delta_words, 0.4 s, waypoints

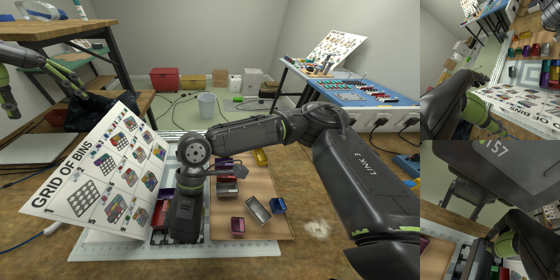R -38 412 95, 0 100 2, -18 2 -98, 0, tips 15 39 124, 17 52 126, 7 45 64, -10 41 58, -22 42 52. L -348 156 278, 0 100 0, -69 0 -72, 96, tips 15 12 123, 21 -106 124, 4 -106 125, -13 -107 122, -28 -104 102. Base. Camera 542, 0 69 72, 100 0 0

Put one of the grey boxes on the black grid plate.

R right 6 down 42 near 10 ccw 5t501507498i501493497m500500500r500500500l500500500 L right 0 B500500500
